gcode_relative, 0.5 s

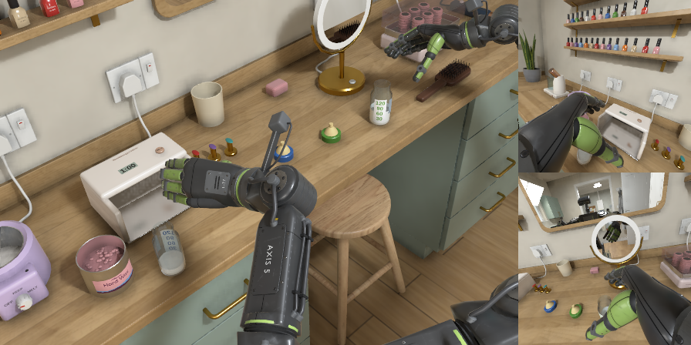R 616 -272 177, 31 70 -65, 95 -30 13, 96, tips 15 -9 124, 21 102 125, 4 102 125, -13 103 122, -28 102 104. L 592 304 218, 74 -29 -61, -56 -77 -31, 95, tips 15 8 124, 21 -102 125, 4 -102 125, -13 -103 122, -28 -102 104. Camera -47 652 820, 61 -45 -65, -64 -76 -8

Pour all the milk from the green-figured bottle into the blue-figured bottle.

T1 G91 G1 X-3.8 Y-27.1 Z-22.9 A13.4 B-2.6 C-9.4 S95.7
T2 G91 G1 X-18.1 Y30.1 Z-39.2 A-11.2 B-8.4 C16.8 S94.9
